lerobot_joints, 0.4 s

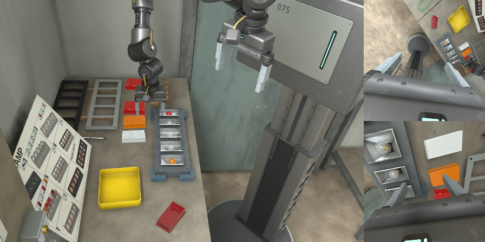R joints 31 80 -94 113 -30 -30 55, 209 -491 81, 2 -1 -100, 79 -62 2, 90. L joints 137 -4 -97 118 -55 35 -139, 314 -40 541, 0 0 -100, 0 -100 0, 110. Torso joints 945. Base. Camera 890 315 967, -55 -51 -66, -71 70 6
{"right_j1.pos": 31.2, "right_j2.pos": 79.8, "right_j3.pos": -94.2, "right_j4.pos": 113.1, "right_j5.pos": -29.8, "right_j6.pos": -29.6, "right_j7.pos": 54.5, "right_grip.pos": 82, "left_j1.pos": 137.4, "left_j2.pos": -4.4, "left_j3.pos": -97.1, "left_j4.pos": 118.2, "left_j5.pos": -54.8, "left_j6.pos": 35.5, "left_j7.pos": -138.9, "left_grip.pos": 100, "t1.pos": 945.3, "forward.pos": 0.0, "left.pos": 0.0, "turn_left.pos": 0.0}

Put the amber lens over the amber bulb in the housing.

{"right_j1.pos": 34.4, "right_j2.pos": 79.9, "right_j3.pos": -91.4, "right_j4.pos": 102.8, "right_j5.pos": -35.1, "right_j6.pos": -18.8, "right_j7.pos": 50.0, "right_grip.pos": 97, "left_j1.pos": 137.4, "left_j2.pos": -4.3, "left_j3.pos": -97.1, "left_j4.pos": 118.3, "left_j5.pos": -54.8, "left_j6.pos": 35.5, "left_j7.pos": -138.9, "left_grip.pos": 100, "t1.pos": 945.3, "forward.pos": 0.0, "left.pos": -0.1, "turn_left.pos": 0.0}
